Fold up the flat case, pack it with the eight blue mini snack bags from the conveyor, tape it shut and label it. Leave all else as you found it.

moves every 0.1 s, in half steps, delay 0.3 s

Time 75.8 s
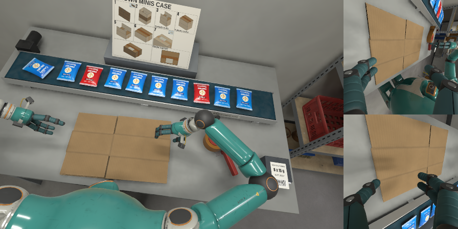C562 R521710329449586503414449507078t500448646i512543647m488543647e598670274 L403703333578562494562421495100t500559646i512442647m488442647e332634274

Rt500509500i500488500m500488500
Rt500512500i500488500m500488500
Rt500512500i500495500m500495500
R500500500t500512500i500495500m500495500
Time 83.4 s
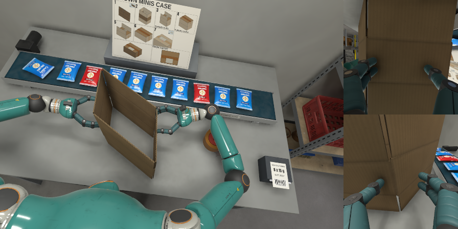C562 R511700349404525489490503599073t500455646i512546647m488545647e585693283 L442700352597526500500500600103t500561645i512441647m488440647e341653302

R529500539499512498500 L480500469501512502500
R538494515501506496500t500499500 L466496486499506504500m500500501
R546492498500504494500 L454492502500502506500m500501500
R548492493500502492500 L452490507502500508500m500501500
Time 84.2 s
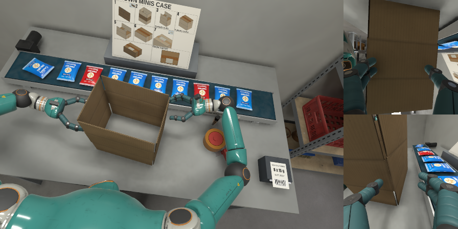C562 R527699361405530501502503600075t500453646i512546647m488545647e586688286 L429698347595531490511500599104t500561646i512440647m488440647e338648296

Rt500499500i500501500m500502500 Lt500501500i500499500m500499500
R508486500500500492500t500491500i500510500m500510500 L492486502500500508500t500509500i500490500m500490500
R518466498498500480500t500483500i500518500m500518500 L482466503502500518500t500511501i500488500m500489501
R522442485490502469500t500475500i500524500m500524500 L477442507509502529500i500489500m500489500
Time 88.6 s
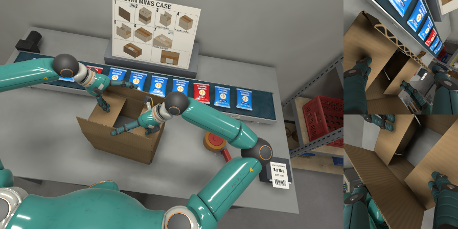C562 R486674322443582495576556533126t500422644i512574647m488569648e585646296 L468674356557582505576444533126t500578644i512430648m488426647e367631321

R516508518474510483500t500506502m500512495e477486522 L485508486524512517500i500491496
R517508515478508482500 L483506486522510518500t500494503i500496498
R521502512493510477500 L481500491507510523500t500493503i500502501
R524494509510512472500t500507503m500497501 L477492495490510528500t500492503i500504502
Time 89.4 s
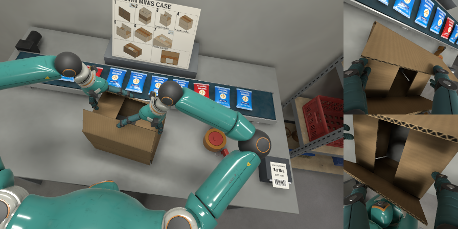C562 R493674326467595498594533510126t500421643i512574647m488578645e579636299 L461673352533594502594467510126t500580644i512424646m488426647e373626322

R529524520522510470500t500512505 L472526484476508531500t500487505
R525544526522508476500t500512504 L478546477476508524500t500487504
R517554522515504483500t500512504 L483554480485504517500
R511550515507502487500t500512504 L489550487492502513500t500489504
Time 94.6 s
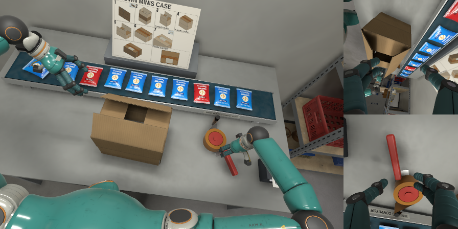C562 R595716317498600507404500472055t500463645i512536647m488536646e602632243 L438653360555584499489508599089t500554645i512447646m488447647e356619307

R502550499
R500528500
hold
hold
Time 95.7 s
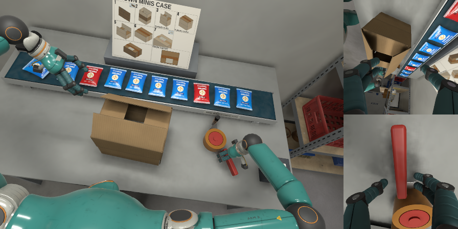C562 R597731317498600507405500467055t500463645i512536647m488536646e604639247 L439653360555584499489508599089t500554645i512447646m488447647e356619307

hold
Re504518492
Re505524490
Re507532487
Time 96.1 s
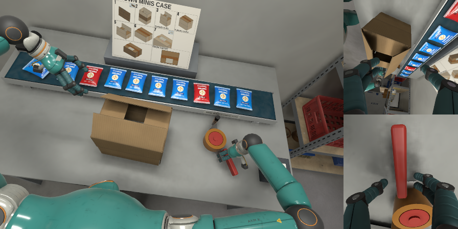C562 R597731317498600507405500467055t500463645i512536647m488536646e604641246 L439653360555584499489509599089t500554645i512447646m488447647e356619307

R500500500500498500500e507540483
Re507552483
Re507564483
Re503572484
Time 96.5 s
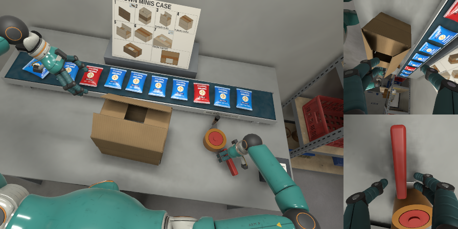C562 R597731317497600507406500467055t500463645i512536647m488536646e606649243 L439653360555584499489508599089t500554645i512447646m488447647e356619307

Re500576487
Re496578493
R500502500e492580494
Re487578498
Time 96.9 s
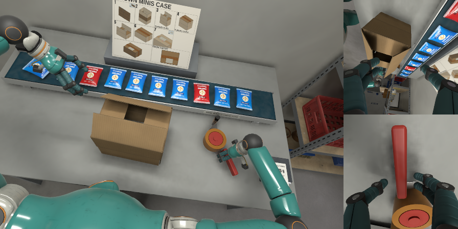C562 R597731317497600507406500467055t500463645i512536647m488536646e607663239 L439653360555584499489508599089t500554645i512447646m488447647e356619307

Re486564502
hold
hold
hold
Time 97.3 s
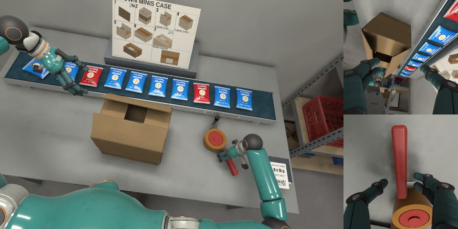C562 R597731317497600507406500467055t500463645i512536647m488536646e605677239 L439653360555584499489508599089t500554645i512447646m488447647e356619307

Rt500501500i500499500m500499500
Rt500509500i500491500m500491500
Rt500512500i500488500m500488500
Rt500512500i500488500m500488500
Rt500512500i500488500m500488500
Rt500512500i500488500m500488500
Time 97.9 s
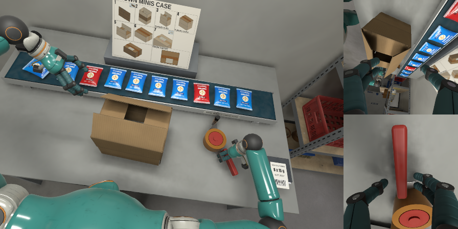C562 R597731317498600507406500467047t500468646i512532647m488532647e604680239 L439653360555584499489508599089t500554645i512447646m488447647e356619307

R500500500500502500500t500505500i500495500m500495500
R499494498498512507500t500507497i500494498m500495498
R497488497496524514500t500518491i500486494m500487494
R496484495495534518500t500528484i500478490m500478490
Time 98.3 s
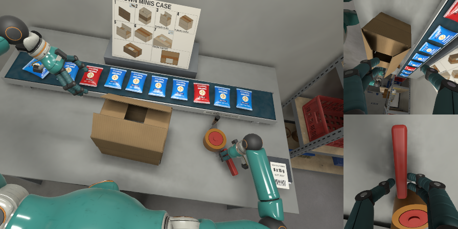C562 R597731317498600507406500467021t500481646i512519647m488519647e604680239 L439653360555584499489508599089t500554645i512447646m488447647e356619307

R496480495496538520500t500528484i500478489m500476489
R496480493495540523500t500527485i500476489m500473488
R496480493495542523500
R496480493493542523500
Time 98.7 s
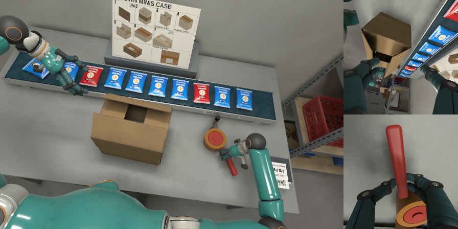C562 R596729316490599505402491482016t500485644i512517646m488519647e604681239 L439653360555584499489508599089t500554645i512447646m488447647e356619307

R496478493495540523500
R496478493495540525500
R498480492495540525500
R496480495498540526500
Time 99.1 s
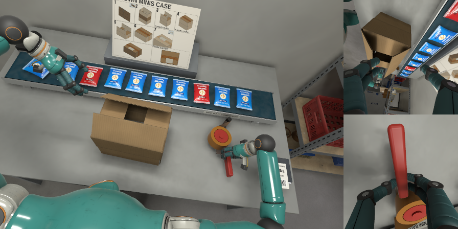C562 R595725315475597506404475513016t500485643i512517646m488519647e603682238 L439653360555584499489508599089t500554645i512447646m488447647e356619307

R494480494502540527500
R494480495509538529500e483540467
R492482496513538529500
R491482497515538533500
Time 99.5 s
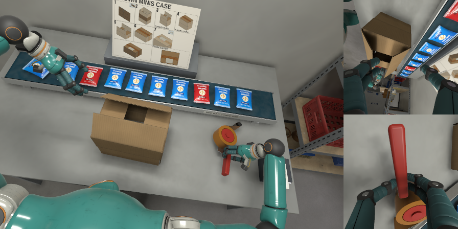C562 R593721314461591513419459542015t500485643i512517646m488518647e603685234 L439653360555584499489508599089t500554645i512447646m488447647e356619307

R492480496517538533500
R493480498516538531500
R491480497516538531500
R489482497516538531500
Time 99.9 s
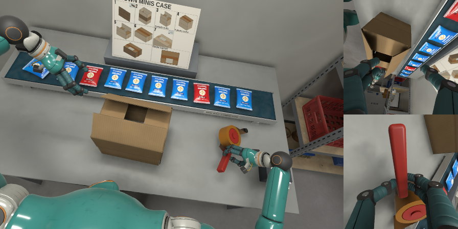C562 R591716313447577536449437559015t500485643i512517646m488518647e597697224 L439653360555584499489509599089t500554645i512447646m488447647e356619307

R489480497517538533500
R489468497515536533500
R489450499513536536500t500526487m500474487
R487418500511532543500
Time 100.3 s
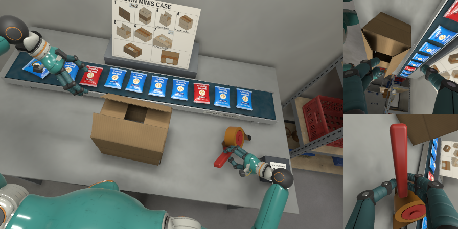C562 R589712313446559560483422561015t500485644i512517646m488518647e588707216 L439653360555584499489508599089t500554645i512447646m488447647e356619307

R484388501509530548500
R482376503507530550500
R482376510507524548500
R482396543506500538500t500528486m500477489
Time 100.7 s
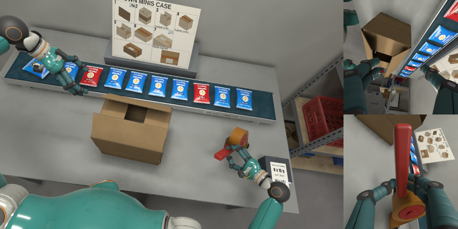C562 R587701314449540576518418555015t500484644i512517646m488516646e583711212 L439653360555584499489509599089t500554645i512447646m488447647e356619307

R480420584506476525500
R482446608507458515500
R482462610508452506500
R486472588507462502500
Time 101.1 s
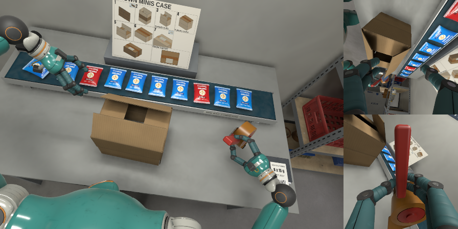C562 R582673320447518583552430548016t500484644i512517646m488516646e590707222 L438653359555584499489508599089t500554645i512447646m488447647e356619307

R490480560506474500500
R494488529
hold
R499500498501500497500
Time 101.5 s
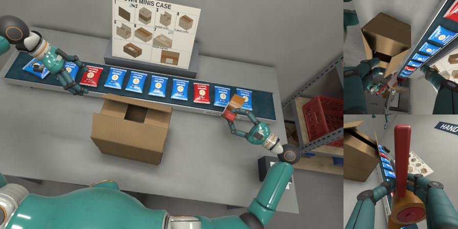C562 R578665341423512563539431560016t500484644i512517646m488516646e596698249 L439653360555584499489509599089t500554645i512447646m488447647e356619307

hold
R498498501
R498498501504500499500
B499502498
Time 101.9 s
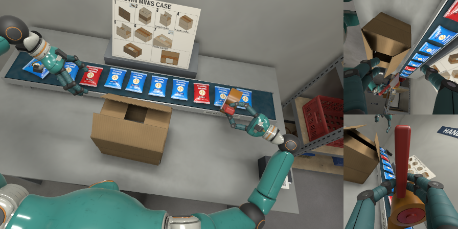C562 R578665343421512560537430561016t500484645i512517646m488516646e596697251 L439653360555584499489508599089t500554645i512447646m488447647e356619307

B497505493
B495510488
B494514484
B492518479
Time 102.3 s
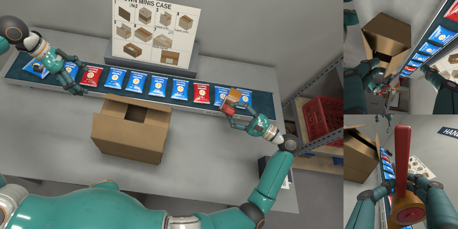C562 R578665343421511561537430561016t500484645i512517646m488516646e596697251 L439653360555584499489509599089t500554645i512447646m488447647e356619307

B490521475
B489525471
B488528468
B487530465
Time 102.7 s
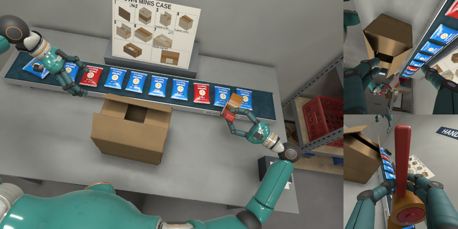C562 R577665334425511565540430559016t500484645i512517646m488516646e589697239 L439653359554584496495509600089t500554645i512447646m488447647e353619312

B485533462
B485535459
B484537457
B484538456
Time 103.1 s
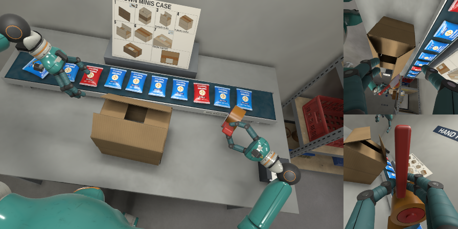C562 R574665319432511572546430554016t500484645i512517646m488516646e575697222 L439653357554584490505509600089t500554645i512447646m488447647e349619319

B484538455
R500498500 B484538455
B483539455
B483538456
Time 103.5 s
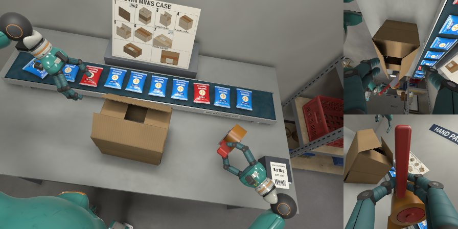C562 R568665301441511580552430549016t500484645i512517646m488516646e561697207 L439653355552584484516509598089t500554645i512447646m488447647e345619326

B484537457
B485536458
B485534460
B486532463
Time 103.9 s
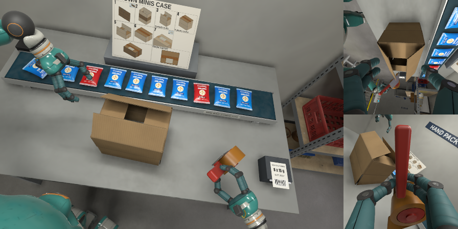C562 R558664279453511588558429540016t500484645i512517646m488516646e533697185 L438653352549584476531508595089t500554645i512447646m488447647e341619339

B487529466
B489526469
B490523473
B491519477
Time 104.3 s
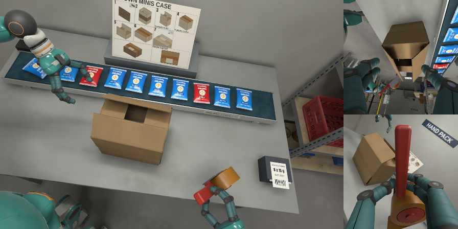C562 R548664263464511593563429533016t500484645i512517646m488516646e513697174 L437653350546584471542508590089t500554645i512447646m488447647e340619348

B493515482
B495512486
B496508491
B498504496
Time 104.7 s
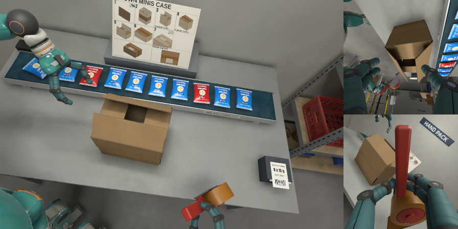C562 R541664255471511595565430528016t500484645i512517646m488516646e502697168 L437653349544584467548509587089t500554645i512447646m488447647e339619353

hold
hold
hold
hold
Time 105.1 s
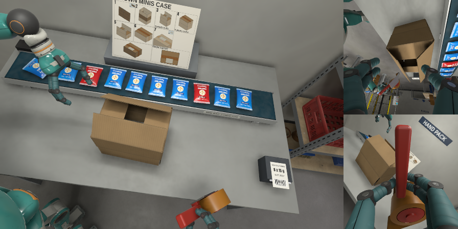C562 R538664251474511596566429526016t500484645i512517646m488516646e497697166 L436653348543584466551508586089t500554645i512447646m488447647e339619356

hold
hold
hold
R510498518500504513500 L508504498
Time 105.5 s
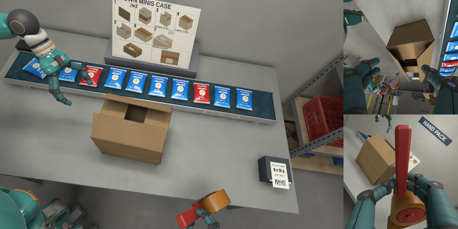C562 R538664251474511596566430526016t500484645i512517646m488516646e497697166 L437653348543584466551508586089t500554645i512447646m488447647e339619356

R522498537499508530500 L515506495
R535500558497512545500 L523512495
R544500572495516556500 L530514495
R549498581495518563500 L531516492
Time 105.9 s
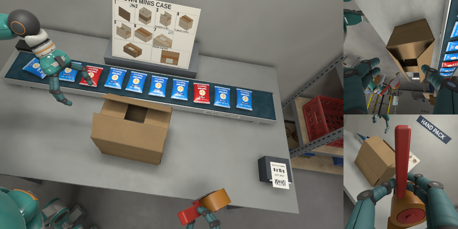C562 R539664254475510596571435525016t500484645i512517646m488516646e497697167 L438653348543584466551508586089t500554645i512447646m488447647e340619356

R549496581495518564500 L531514492
R549498583496518566500 L533514492
R549498583496520566500 L533516492
R549498581494520567500 L533516492
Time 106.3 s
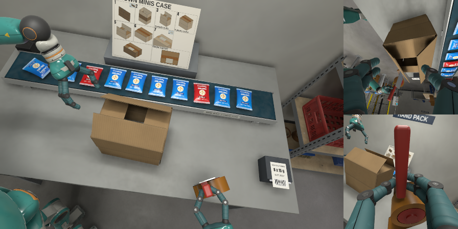C562 R551664272484504599596478516016t500484645i512517646m488516646e503694177 L445657346543584466551509586089t500554645i512447646m488447647e347620356

R549496581494518567500 L533516492
R549496583496518566500 L531516492
R549496583494520567500 L533516492
R549496583494520567500 L533514492
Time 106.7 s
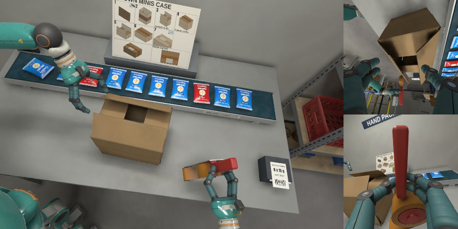C562 R562664290496503600596528503015t500484645i512517646m488516646e508689189 L452660344543584466551508586089t500554645i512447646m488447647e353620357

R549496581494520567500 L531514490
R546506578495518564500 L531520492
R539518565498514559500 L531530492
R526546542499510549500 L527544493
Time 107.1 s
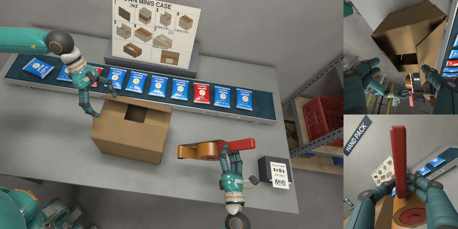C562 R571664305506507600574566491015t500484645i512517646m488517646e511683201 L459663343543584466551509585089t500554645i512447646m488447647e359621357

R510566518501506535500 L522556495e521514502
R499572504504502526500 L515562495
R496558501505500522500 L511556494
R494542502503500518500 L504552499498500501500
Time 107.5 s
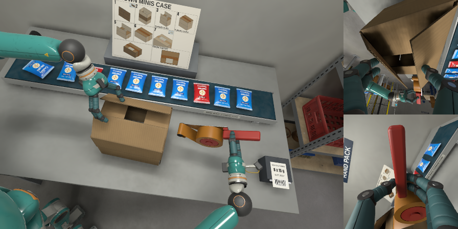C562 R579674317511513599540590484016t500484645i512516646m488517646e511678218 L466672341543584466551508586090t500554645i512446646m488447647e366624357

R494526502502500514500t500527486i500476489m500475488 L501548502i500502501
R496512501500500508500 L498536501i500503501
hold
R500498500501500504500 Lt500502501i500503501
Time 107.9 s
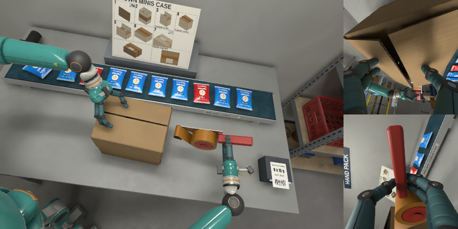C562 R577684317509511599529595486016t500484645i512516646m488518646e509682219 L467681341544583466551508586089t500553645i512445646m488447647e367628358

Lt500503501
R500498500501500502500
R494500495500496494500e503498489 L498518501t500503500i500503501
R491502490501492489500 L500520500
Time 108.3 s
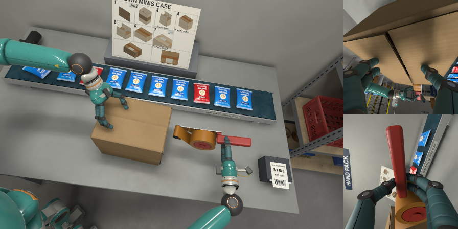C562 R577684317509511599527595486016t500484645i512516646m488518646e509683219 L467682341544583466551508585089t500553646i512446646m488447647e367628358

R489502493500494494500 L500522500
R487500500
R485498505 Lt500504500
R483500505501500504500
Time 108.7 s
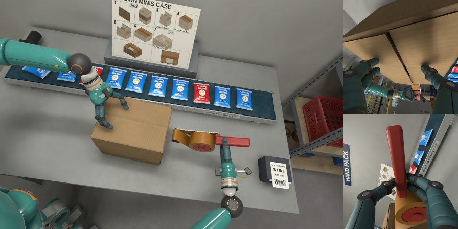C562 R575685316506511599533594487016t500484645i512516646m488518646e510683217 L467682341544583466551508585089t500553646i512447646m488447647e367628358

R487502504503500510500
R490502503503500518500
hold
Lt500505500i500503502
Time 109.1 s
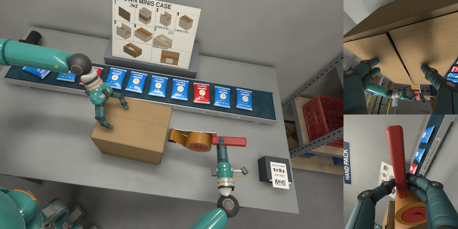C562 R572685316506511599531594488016t500484645i512516646m488518646e509686213 L467682341544583466551507585089t500553646i512447646m488447647e367628358

hold
Lt500505499
Li500503501
Lt500505499
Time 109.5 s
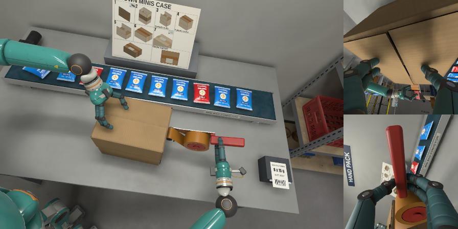C562 R571685316506510599526596489016t500484645i512516646m488518646e509687213 L467682341544583466551507585089t500553646i512447647m488447647e367628358

R503500503 Li500502500
hold
R503500503
Li500501500
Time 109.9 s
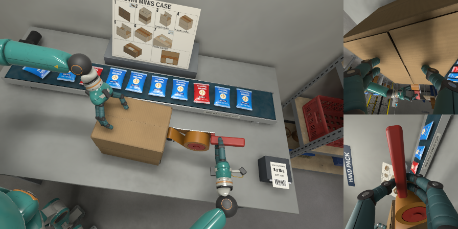C562 R571685317506510599526596489016t500484645i512516646m488518646e509687213 L467683341544583466552508585090t500554645i512448647m488447647e367628358

Lt500504501
hold
R498500501 Li500500499
R490502503 Lt500503500
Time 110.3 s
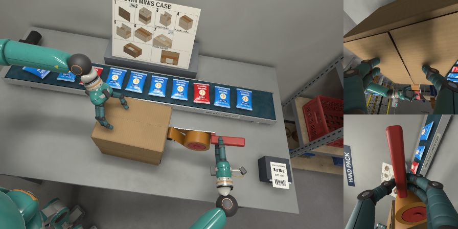C562 R571685317506510599526596489016t500484645i512516646m488518646e509686214 L467683341544583466551507585090t500555645i512448647m488447647e367628358

R490502503
Li500500501
Li500500501
hold
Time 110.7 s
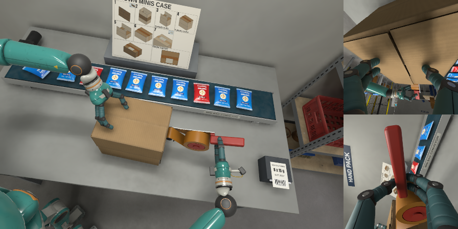C562 R570685317506510599526596489016t500484645i512516646m488518646e509687213 L467683341544583467551507586090t500555646i512448646m488447647e367628358

Li500500501
R495502506502500506500
R495504506503502510500 Li500499501
R495506504502502514500 Lt500503500
R497506503503500516500 Li500499501
